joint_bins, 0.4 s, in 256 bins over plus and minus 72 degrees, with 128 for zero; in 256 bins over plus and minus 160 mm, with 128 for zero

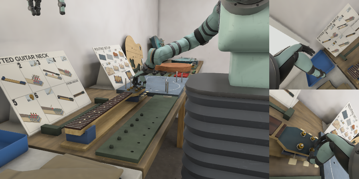R joints 30 63 -56 108 44 -80 110, 441 -328 47, 0 0 -100, 91 -43 0, 9, tips 14 24 91, 15 55 92, 6 37 62. L joints 78 75 -54 110 101 -94 82, 501 254 389, 0 0 -100, -100 0 0, 70, tips 12 2 105, 18 -80 105, 3 -81 105. Torso joints 385. Base. Camera 77 774 329, 32 -92 -24, -94 -33 0

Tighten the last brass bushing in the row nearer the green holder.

129 131 127 130 128 134 122 29 128 128 128 128 128 128 128 128 128 128 128 128 128 128 128 128 221 128 128 128 128 128 128 128 128 128 128 128 128 128
